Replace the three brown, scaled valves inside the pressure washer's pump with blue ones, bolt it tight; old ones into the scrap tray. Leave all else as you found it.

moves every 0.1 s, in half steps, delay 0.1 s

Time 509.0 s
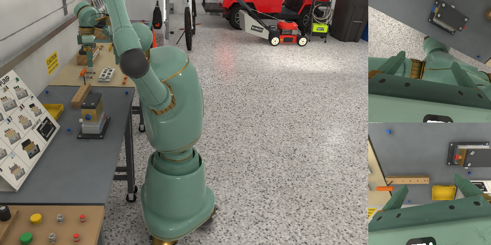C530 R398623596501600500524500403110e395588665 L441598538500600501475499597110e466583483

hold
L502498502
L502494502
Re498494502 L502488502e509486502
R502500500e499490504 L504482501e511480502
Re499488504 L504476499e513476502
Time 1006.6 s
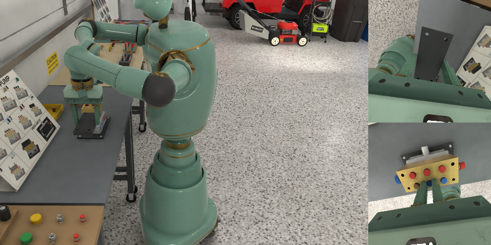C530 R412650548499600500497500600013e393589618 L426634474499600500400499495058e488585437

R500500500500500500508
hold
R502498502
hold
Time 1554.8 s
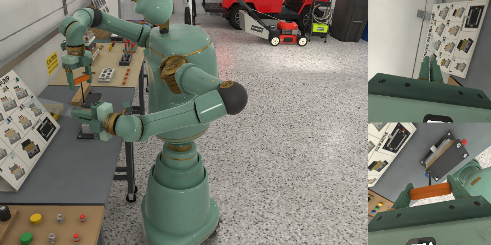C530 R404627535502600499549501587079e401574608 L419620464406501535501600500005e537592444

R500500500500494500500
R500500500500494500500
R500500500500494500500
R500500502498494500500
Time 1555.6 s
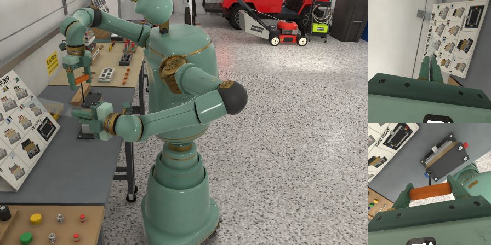C530 R404627535501600499541501591079e402573608 L419620464406501535501600500005e537592444

hold
R500498502
R500496502
R500492500
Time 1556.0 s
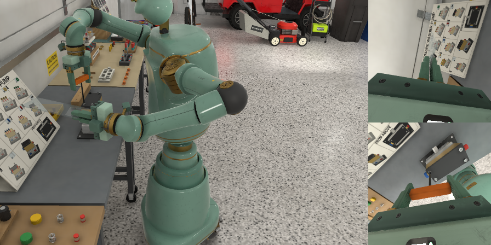C530 R404627535502600499538501593079e402573608 L419620464406501535501600500005e537592444

R500492500
R502492500500500502500
R502492502
R502492502
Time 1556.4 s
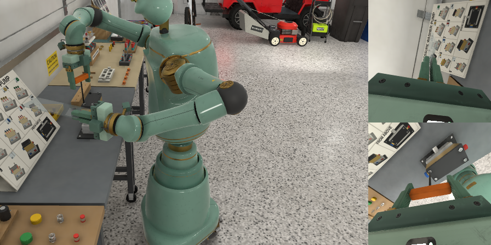C530 R404625535501600499538501593079e402573608 L419620464406501535501600500005e537592444

R500494502
hold
hold
hold
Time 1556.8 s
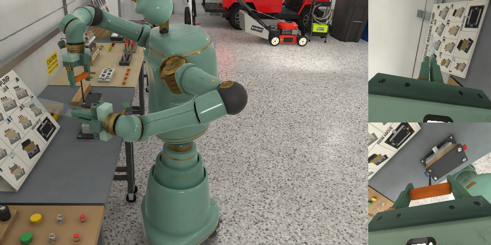C530 R404624535501600499538501593079e402572608 L419620464406501535501600500005e537592444

R502488502
R503476504
R498480513500496500500
R493488526500492500500
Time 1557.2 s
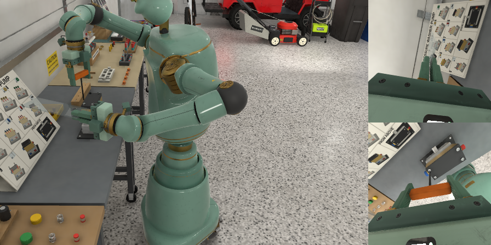C530 R404621535501600499538501593079e403570608 L419620464406501535501600500005e537592444

R485488548500488500500
R478482567500486500500
R476484578502484500500
R475492584502486500500
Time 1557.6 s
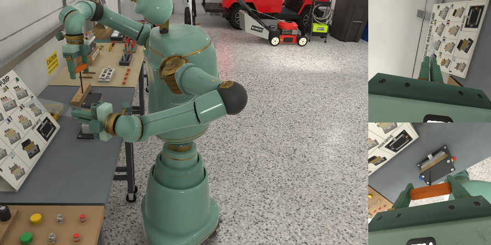C530 R400618547501600498528501596079e402569618 L419620464406501535501600500005e537592444

R473500584502488500500
R472504587502490500500
R474504588502490500500
R477504592500490500500
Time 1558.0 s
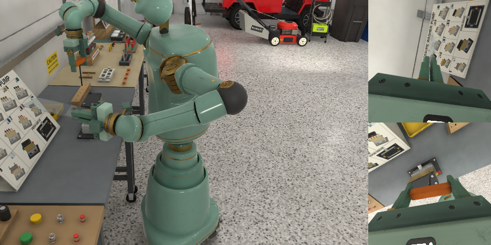C530 R394619565501600499520501598079e401569636 L419620464406501535501600500005e537592444

R474506590500490500500
R474506586502490500500
R475504584502490500500
R475504584502490500500
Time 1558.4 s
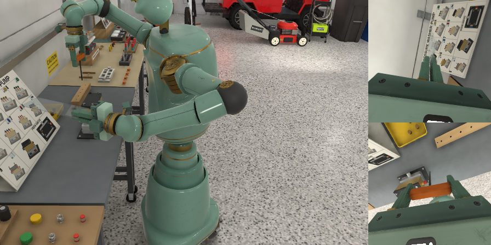C530 R389620585501600499512501599079e404571654 L419620464406501535501600500005e537592444

R476506586502490500500
R478510588502490500500
R477518584
R474524580502496500500
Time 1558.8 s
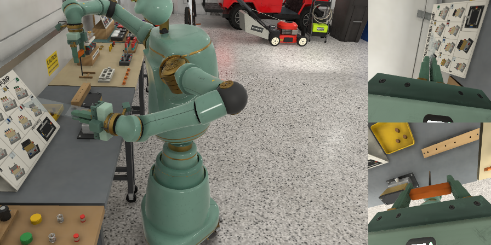C530 R384622604502600499504501600079e410574669 L419620464406501535501600500005e537592444

R474532580502496500500
R477536582500496502500
R477538582500496502500
R476538580502496500500
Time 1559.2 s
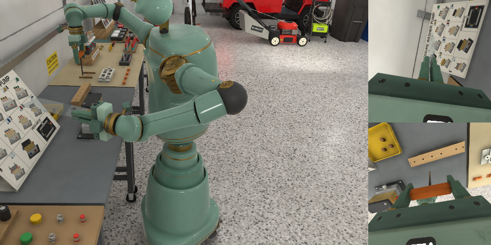C530 R378629621502600499501501600079e416580680 L419620464406501535501600500005e537592444

R476538578502496500500
R480536577500496502500
R480534577500496502500
R477536574502496500500
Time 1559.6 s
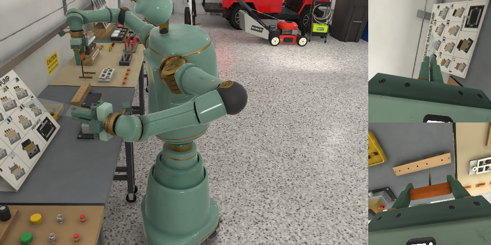C530 R374638638502600499498501600079e423587689 L419620464406501535501600500005e537592444

R484546556
R491552536
R497546517500500502500
R503532504
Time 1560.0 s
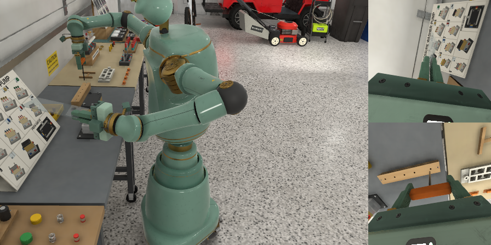C530 R370648649502600500496500600079e426592693 L419620464406501535501600500005e537592444

R502516500
hold
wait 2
R502500500
R502502502
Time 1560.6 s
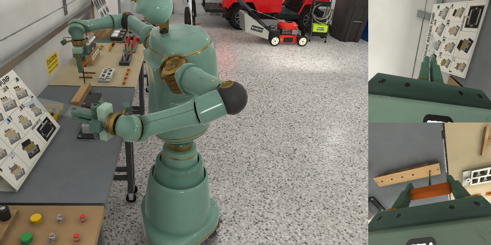C530 R371651649502600500496500600079e427594693 L419620464406501535501600500005e537592444

R504504501
R504506501
R502506502
R502504502
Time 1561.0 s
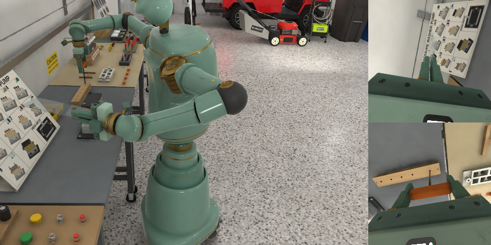C530 R371653649502600500496500600079e427594694 L419620464406501535501600500005e537592444

R502502502
R500502500
R500500500e502492498
hold
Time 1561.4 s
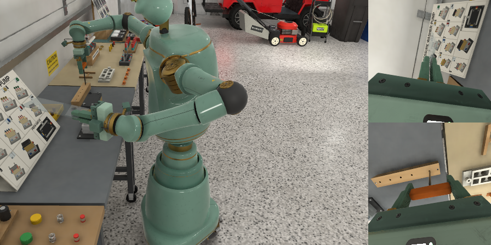C530 R371654650502600500496500600079e427595694 L419620464406501535501600500005e537592444

hold
hold
hold
R500500500
hold
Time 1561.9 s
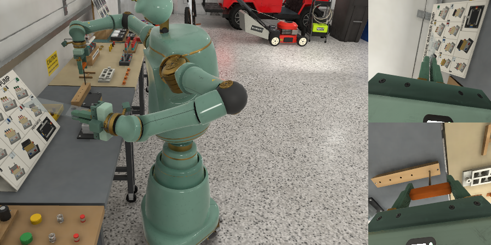C530 R371654650502600500496500600079e427593694 L419620464406501535501600500005e537592444

R502502498
hold
R500502500
hold
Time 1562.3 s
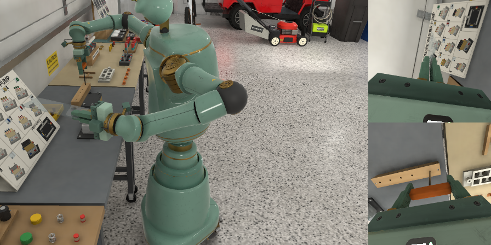C530 R371654649502600500496500600079e427594693 L419620464406501535501600500005e537592444

hold
R502502500
hold
R500502500
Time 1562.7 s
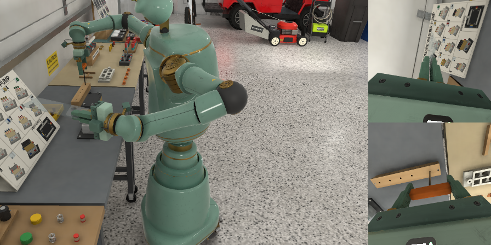C530 R371655649502600500496500600079e427594693 L419620464406501535501600500005e537592444

R500502500
R500504500
R502506500
R502508500
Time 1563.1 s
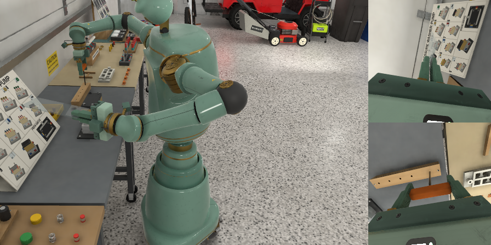C530 R371656649502600500496500600079e427594693 L419620464406501535501600500005e537592444

R500510500
R500510500
R500510502
R502510502
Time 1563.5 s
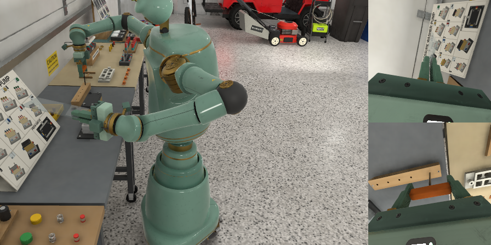C530 R371658649502600500496500600079e427595693 L419620464406501535501600500005e537592444

R502510500
R500510500
R500510500
R502508500
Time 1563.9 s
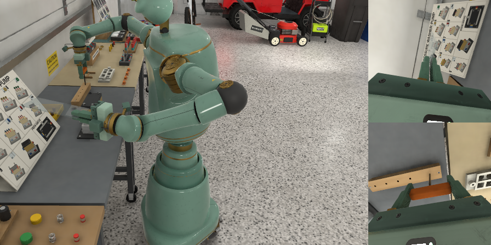C530 R371661650502600500496500600079e427595693 L419620464406501535501600500005e537592444

R502504500
R500502500
R500502500
R500502500
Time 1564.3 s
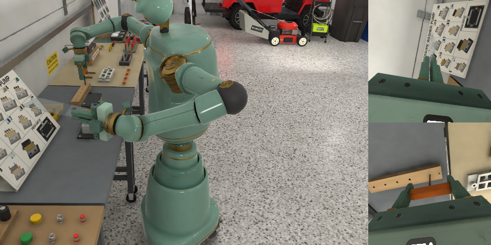C530 R371662649502600500496500600079e427596693 L419620464406501535501600500005e537592444

R500504500
hold
hold
R502500502
hold
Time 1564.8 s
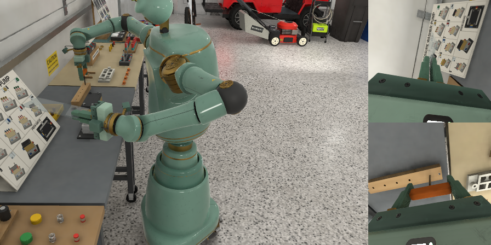C530 R371663649502600500496500600079e426596693 L419620464406501535501600500005e537592444

hold
R500500500500498500525
hold
R500500500500500500500
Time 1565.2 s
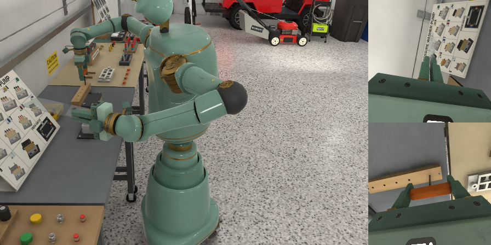C530 R371663650502600500496500600090e427596693 L419620464406501535501600500005e537592444

hold
R502498500
R502488500
R500476502
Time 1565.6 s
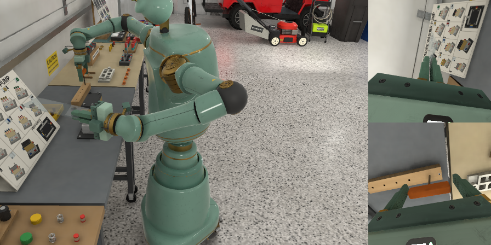C530 R371663649502600500496500600104e426596693 L419620464406501535501600500005e537592444

R500464500
R500454500
R500446498
R500446498
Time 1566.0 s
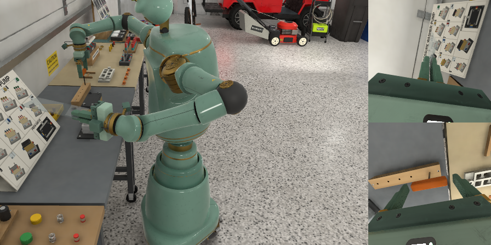C530 R371655650501600500496500600104e427594694 L419620464406501535501600500005e537592444

R500466498
R500488500
hold
hold
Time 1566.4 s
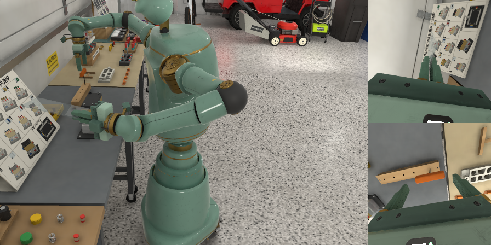C530 R371648649501600500496500600104e427592693 L419620464406501535501600500005e537592444

hold
hold
Le504510501
Le509524502
Re502494500 Le513532504
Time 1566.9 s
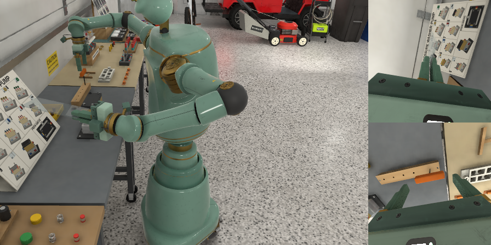C530 R371648649502600500496500600104e427592693 L419620464406501535501600500005e538593444

Le513536504
Le511536504
Le509532502
Le507532503
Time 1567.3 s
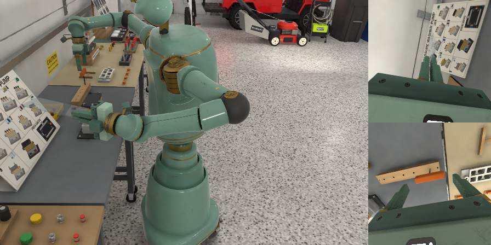C530 R371648649502600500496500600104e427592693 L419620464406501535501600500005e540600444

Le509532504
Le507532505
Le507530505
Le503528504
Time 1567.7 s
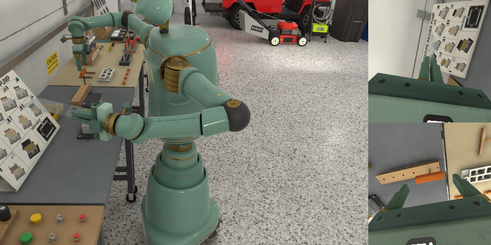C530 R371648649502600500496500600104e427592693 L419620464406501535501600500005e542607445

Re500498500 Le505530505
Re500496500 Le503530506
Le501528506
Le501526506
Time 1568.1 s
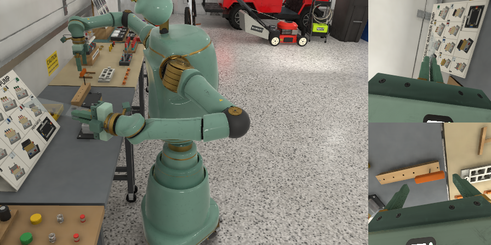C530 R371648649502600500496500600104e427591693 L419620464406501535501600500005e543613446

Le503530507
Le501532508
Le500534508
Le500534508
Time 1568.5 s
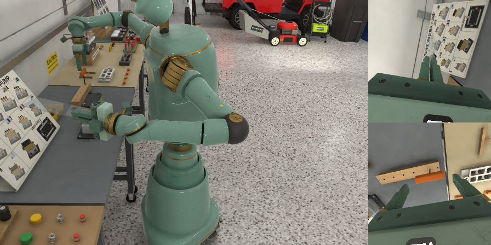C530 R371648649502600500496500600104e427591693 L419620464406501535501600500005e543619448

R502498500500500500491 Le498534509
R502492500500502500500 L500496508e495522505
R500482498500504500500 L495492519500502500500e493504497
R497462494500508500500 L487486539500504500500
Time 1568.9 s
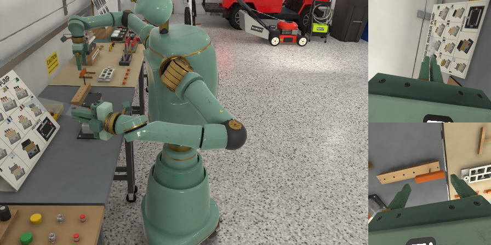C530 R371647649502600500497500600095e427591693 L419619465406501535501600500005e542625449

R496442491500514500500 L481480559500508500500
R495430487500518500500 L477474570500510500500
R493424485500518500500 L475468572500508502500
R492422487500518500500 L475470574500508502500
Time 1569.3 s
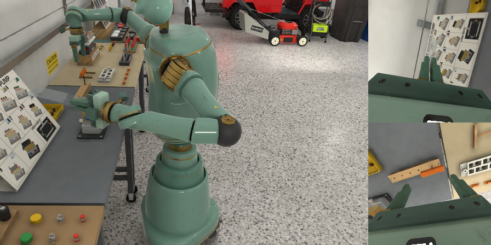C530 R370634647501600499508500600095e426587691 L414615478409501540502600500005e537619444

R494424489500518500500 L475474574500510500500
R495428485502518500500 L475480574500510500500
R496430478502516502500 L474486576500508502500
R497438464500518502500 L472490577500508502500
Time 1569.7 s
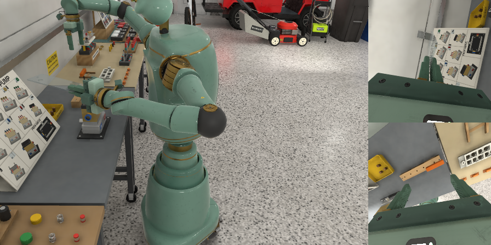C530 R368617644501600500522500598095e424579687 L408610494411501546501600500005e524608437

R499448451500522500500 L470494579500510500500
R497458442500524500500 L468498579500510500500e403492492
R496464434500524500500 L470500579500508500500
R495468432500524500500 L472500579500508500500
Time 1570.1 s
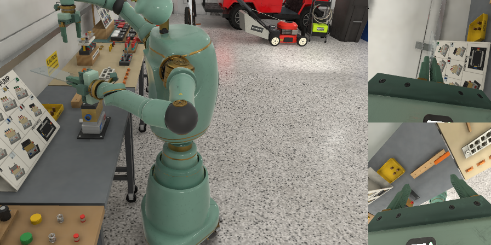C530 R367606632500600500538500593095e420572680 L401610511415501552501600500005e503603434

R494466434500526500500 L472498579500508500500
R494466434500526502500 L470496579500508502500
R495464432500524502500 L470496577500508502500e401490527
R495468432500524500500 L469496575500508500500
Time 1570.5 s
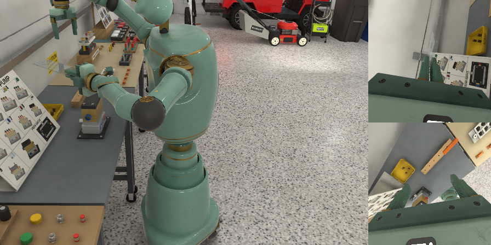C530 R366599617500600501555499583095e414566668 L395609529418501557501600500005e481603436

R493474432498524500500 L469496573500508500500
R491486432498520502500 L469498573500508502500
R491498432500516502500 L469498575500510502500
R492504445500512500500 L469498575500510500500
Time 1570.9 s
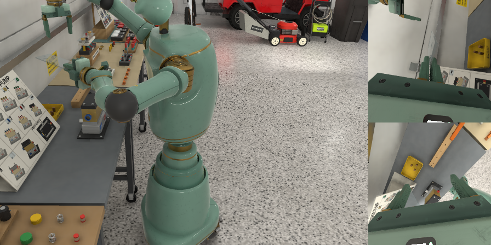C530 R364595602500600501568500573095e410562655 L388609546422501562501600500005e461601444

R493506463500508500500 L469498575500508500500e433490553
R497502482 L470496577500508502500
L470496577498508502500
L469498573500508500500
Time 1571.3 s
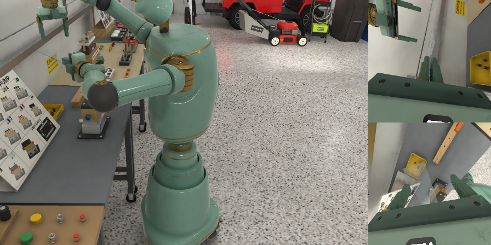C530 R362596595500600501572499569095e407562648 L381609563426501568501600500005e446600456

L470496569500508500500
L478498555
L486498535500504502500
L493498516
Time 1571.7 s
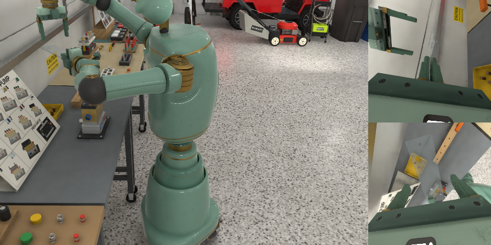C530 R362596595500600501572499570095e407562648 L375609577429501571501600500005e436601468

hold
L500498500
hold
R502500500498500500491
R500510500 L502498500
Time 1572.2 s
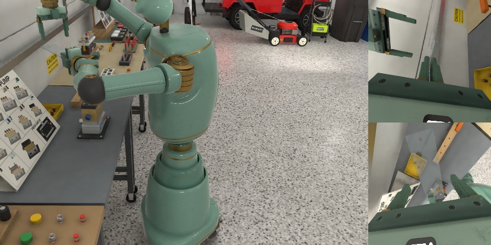C530 R362596595500600501572499570095e407562648 L374609578430501572501600500005e435601470

R500522500500500502500
R500532502
R500540502
R500544502
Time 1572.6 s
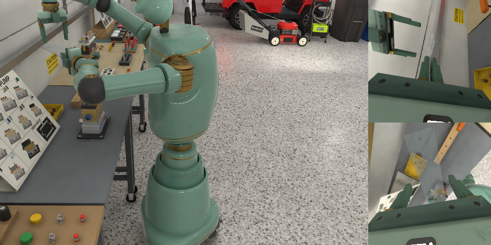C530 R362600595499600501572500570086e406565650 L374609578430501572501600500005e435601470

R500542502
R502534500
R502526500
R502518500
